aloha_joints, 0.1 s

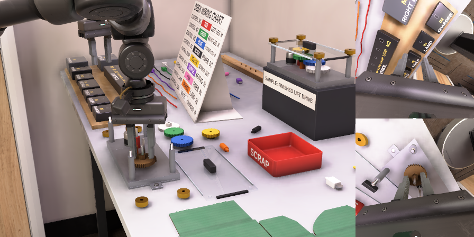R joints 109 41 -121 123 -67 2 -78, 442 -284 850, 0 0 -100, -92 39 0, 28. L joints 119 29 -111 125 -70 17 -66, 434 192 954, 0 0 -100, -94 -33 0, 35. Torso joints 657. Base. Camera 251 -1207 1272, 27 90 -35, 95 -30 -3
[2.082, 0.502, -1.935, 2.190, -1.223, 0.300, -1.149, 0.32, 1.894, 0.711, -2.105, 2.146, -1.172, 0.033, -1.363, 0.25, 0.657, 0.000, 0.000, 0.000]

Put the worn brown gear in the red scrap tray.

[2.082, 0.501, -1.935, 2.190, -1.223, 0.300, -1.148, 0.32, 1.892, 0.712, -2.106, 2.145, -1.171, 0.030, -1.365, 0.25, 0.657, 0.000, 0.000, 0.000]
